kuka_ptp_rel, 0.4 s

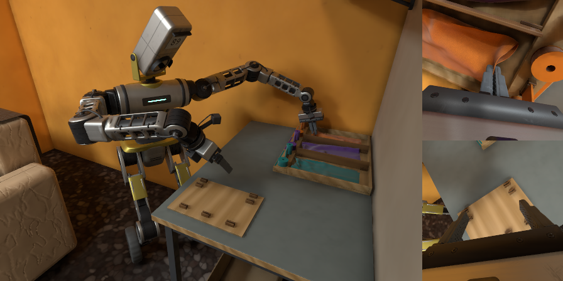R joints 93 13 -82 64 119 -75 -53, 509 64 910, -14 60 -79, 97 22 0, 100. L joints 24 104 -55 66 104 -52 -86, 274 758 776, 15 30 -94, -78 -55 -30, 3. Torso joints 257. Base. Camera 1123 -258 1321, -81 40 -44, 45 89 -1

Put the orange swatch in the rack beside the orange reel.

L: PTP_REL {A1 -0.02, A2 0.13, A3 -1.32, A4 0.27, A5 0.89, A6 0.25, A7 -0.40}
L: GRIP(5.1)
